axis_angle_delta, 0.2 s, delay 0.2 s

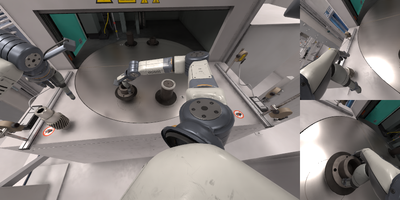R 501 -302 73, 0 0 -100, 100 0 0, 67, tips 14 9 125, 21 91 127, 4 91 125, -12 89 122, -28 90 109. L 529 -52 255, 0 0 -100, -100 0 0, 96, tips 15 12 123, 21 -106 124, 4 -106 125, -13 -107 122, -28 -104 102. Camera 88 -58 552, 39 -46 -80, -77 -64 0

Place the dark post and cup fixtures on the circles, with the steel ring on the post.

right position: -2.8 1.6 0.0; rotation: -0.10 -0.06 0.99 0.1; gripper: 5.3; thumb: 0.3 4.4 -1.1; index: -0.1 -1.7 0.1; middle: 0.1 -2.1 -0.3; ring: 0.0 0.0 0.0
left position: -0.1 0.0 0.1; rotation: -0.39 -0.92 0.10 0.1
